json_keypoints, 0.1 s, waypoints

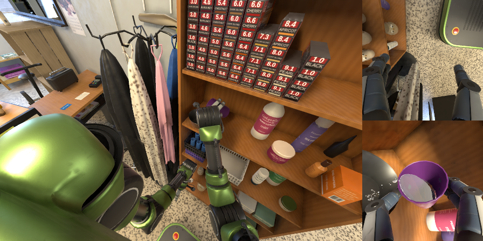R 628 209 1164, 97 6 -24, 24 -42 87, 63, tips 0 -39 145, 12 41 147, -12 41 147. L 364 222 604, 0 0 -100, -100 0 0, 126, tips 0 75 145, 12 -74 147, -12 -74 147. Camera 100 49 1598, 58 41 -71, 58 -82 0
{"right": {"points": [511.4, 201.7, 1193.1, 617.5, 226.2, 1127.8, 637.7, 191.4, 1200.1], "thumb": [0.0, -38.8, 144.9], "index": [11.5, 41.0, 146.6], "middle": [-11.5, 41.1, 146.6]}, "left": {"points": [363.9, 221.9, 723.6, 290.7, 221.7, 603.7, 436.8, 221.7, 603.5], "thumb": [0.0, 75.2, 145.4], "index": [11.5, -74.1, 146.5], "middle": [-11.5, -74.1, 146.5]}}

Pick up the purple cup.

{"right": {"points": [510.0, 203.5, 1192.3, 619.4, 222.7, 1135.3, 634.5, 196.5, 1197.4], "thumb": [0.0, -22.1, 141.5], "index": [11.5, 25.2, 144.6], "middle": [-11.5, 25.3, 144.6]}, "left": {"points": [363.7, 221.7, 723.6, 290.6, 221.8, 603.7, 436.7, 221.7, 603.6]}}
